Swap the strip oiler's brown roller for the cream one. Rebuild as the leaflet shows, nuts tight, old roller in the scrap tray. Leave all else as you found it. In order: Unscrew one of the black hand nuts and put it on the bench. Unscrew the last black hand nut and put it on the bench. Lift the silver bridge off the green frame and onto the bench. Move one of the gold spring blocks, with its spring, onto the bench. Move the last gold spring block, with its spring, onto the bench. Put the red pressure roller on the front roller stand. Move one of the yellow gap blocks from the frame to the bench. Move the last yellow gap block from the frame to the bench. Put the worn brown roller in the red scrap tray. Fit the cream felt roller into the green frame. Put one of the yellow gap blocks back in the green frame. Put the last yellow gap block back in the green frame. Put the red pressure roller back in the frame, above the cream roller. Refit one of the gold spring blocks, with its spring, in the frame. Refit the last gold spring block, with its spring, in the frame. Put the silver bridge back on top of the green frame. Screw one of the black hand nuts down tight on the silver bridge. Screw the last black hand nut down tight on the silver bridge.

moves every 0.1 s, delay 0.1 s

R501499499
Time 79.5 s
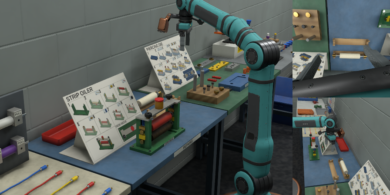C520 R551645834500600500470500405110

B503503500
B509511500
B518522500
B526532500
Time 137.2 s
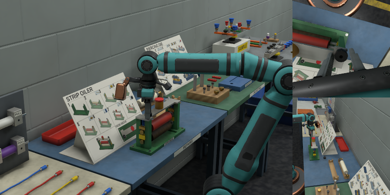C520 R503687703500600500470500405040

R500499500500565500500
R501499499500566500500
R501499499501566500500
R501499500501566500500
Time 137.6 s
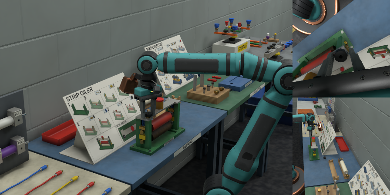C520 R503687703500600500409500458040

R500499500500565500500
R500499500500565500500
R500500499500565500500
R501499500500566500500
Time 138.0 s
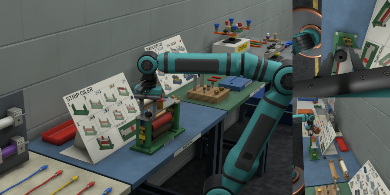C520 R503687704500600500408500539040

R501499500500566500500
R501499500500566500500
R500500499500562500500
R500500499500542500500
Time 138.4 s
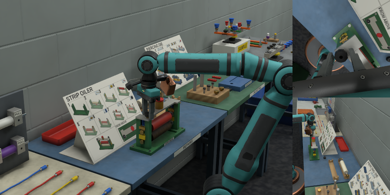C520 R503687704499600501467499594040

R501499500499520500500
R501499500
R501499500500501500460
hold
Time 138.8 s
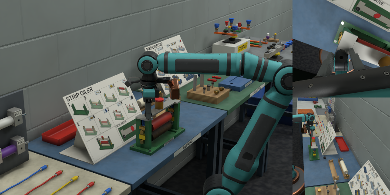C520 R503687704499600500494500600040

hold
hold
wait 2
R501499500500476500500
R501499500500453500500
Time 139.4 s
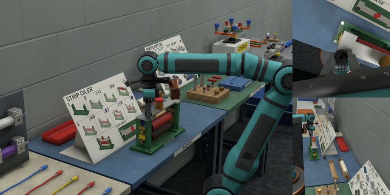C520 R503687704500600500492500600030

R501499500500438499500
R500499500500435499500
R500499500500435500500
R500499500500434500500
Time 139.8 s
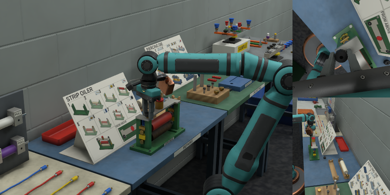C520 R503687703500600500426500567030

R500499500500434500500
R500499500500434500500
R500499500500435500500
R500499500500435500500
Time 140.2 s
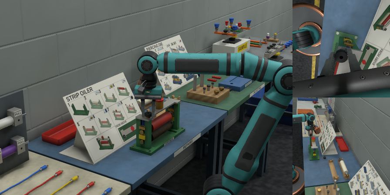C520 R503687703500600500400500490030

R500499500500434500500
R499499500500434500500
R499499500500434500500
R499499500500434500500
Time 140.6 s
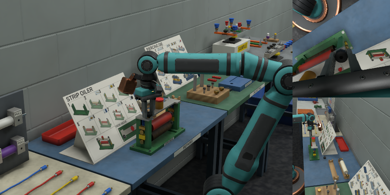C520 R503687703500600500440500420030

R499499500500434500500
R499499500500435500500
R499499500500435500500
R499499500500434500500
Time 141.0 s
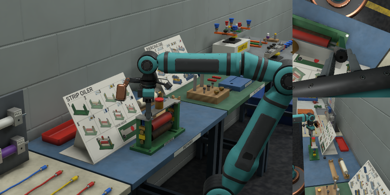C520 R504687704500600500519500402030

R499499500500434500500
R499499499500434500500
R499499499500435500500
R499499499500435500500
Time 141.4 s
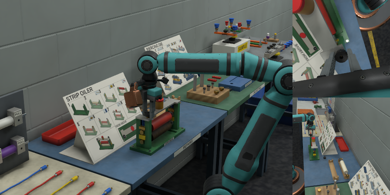C520 R503687704500600500586500448030

R499499499500434500500
R500499499500434500500
R500499499500434500500
R500499499500435500500
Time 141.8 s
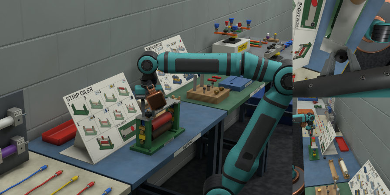C520 R503687704500600500596500529030

R500499499500434500500
R500499499500438500500
R500499499500457500500
R500499499500480500510
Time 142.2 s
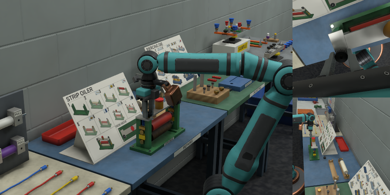C520 R503687704500600500546500589030

hold
hold
R501499500500500500500
hold
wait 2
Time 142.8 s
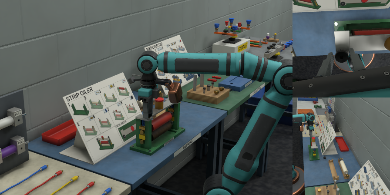C520 R503687703500600500537500593040

R501499500500523500500
R501499500500546500500
R501499500500562500500
R500500500500566500500
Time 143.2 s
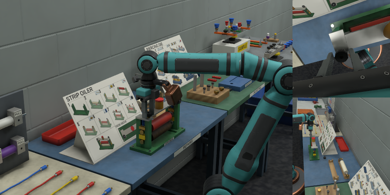C520 R503687704500600500574500567040

R500500500500566500500
R500500499500566500500
R501499499500566501500
R501499500500566501500
